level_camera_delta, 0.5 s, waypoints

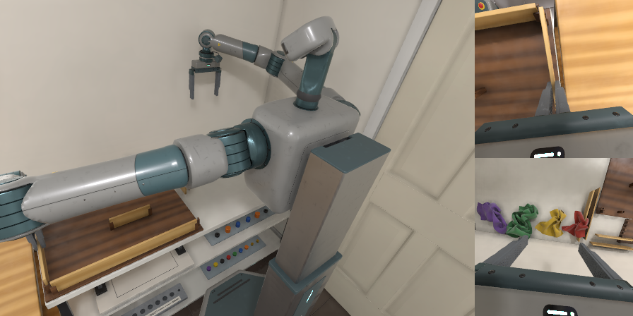R -106 483 1251, 0 100 0, -81 0 -59, 128. L -567 800 554, 0 100 0, -80 0 -60, 7. Base. Camera 855, 7 56 83, 99 -12 0

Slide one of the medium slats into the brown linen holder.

R501501500500500500500 L500514500500501500493 B500500500
